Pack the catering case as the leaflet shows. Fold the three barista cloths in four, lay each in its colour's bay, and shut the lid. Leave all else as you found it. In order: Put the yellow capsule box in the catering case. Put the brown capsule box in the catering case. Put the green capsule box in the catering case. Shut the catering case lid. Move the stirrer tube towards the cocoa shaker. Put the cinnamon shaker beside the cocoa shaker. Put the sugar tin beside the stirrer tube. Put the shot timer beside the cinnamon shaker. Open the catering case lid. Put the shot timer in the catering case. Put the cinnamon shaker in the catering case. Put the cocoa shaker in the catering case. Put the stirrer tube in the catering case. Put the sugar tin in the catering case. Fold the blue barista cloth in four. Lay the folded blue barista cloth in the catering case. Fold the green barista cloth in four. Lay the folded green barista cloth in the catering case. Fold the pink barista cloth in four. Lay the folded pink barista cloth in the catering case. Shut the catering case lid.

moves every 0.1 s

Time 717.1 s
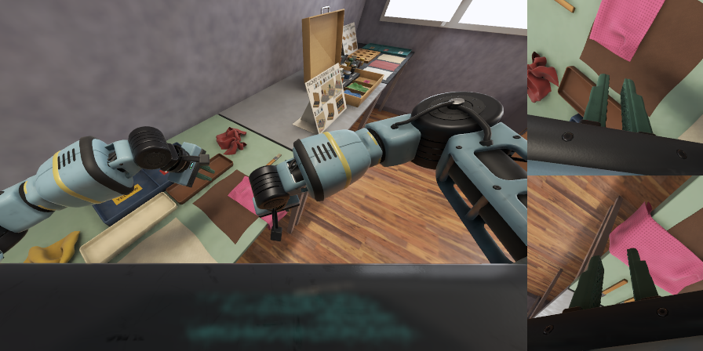C548 R511624321519594529404524484028e572544311 L454610346532586539468549419015e374572280 E500549

R501501504498513510500 L494492494496495501500
R501502503498514510500 L495494494496496501500
R500502503498514510500 L495495494496496502500
R500502504498513510504 L495494494497495502504
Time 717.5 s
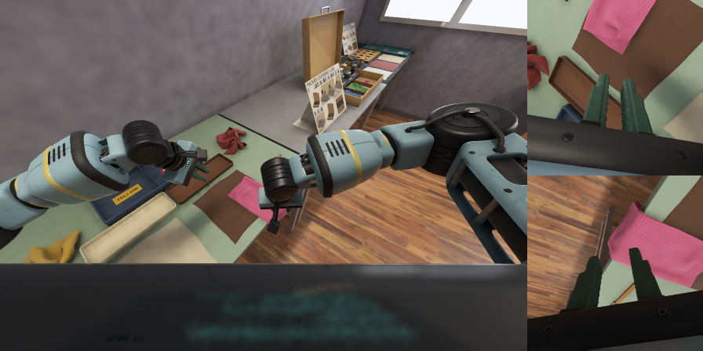C548 R512625323511597523401511501032e580548310 L452608344528589536473544414015e373570281 E500549

R500502504499513510500 L496495494497495501500
R500503503499513510500e513505496 L496497494496495501500
R500502503498513510500 L496498494496495501500
R501502504498514510504 L496498494496495501505
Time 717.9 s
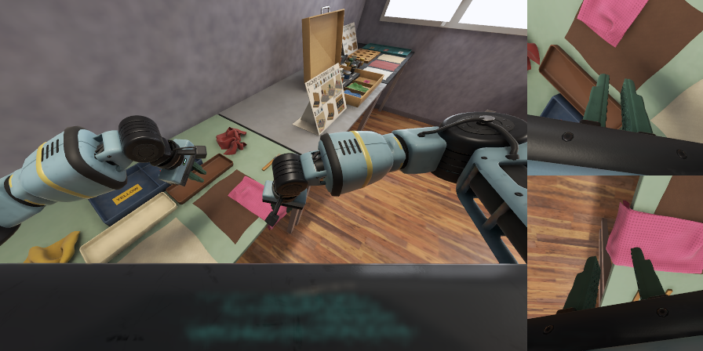C548 R512626324500598520402496521036e586550308 L450606341523591534479538410015e373569281 E500549

R500502504498514510500 L496498493496495502504
R500501504498513510500 L497498493496496502497
R500501504498513510500 L498498494496496502500
R501502504499513510504 L497498494497495501500
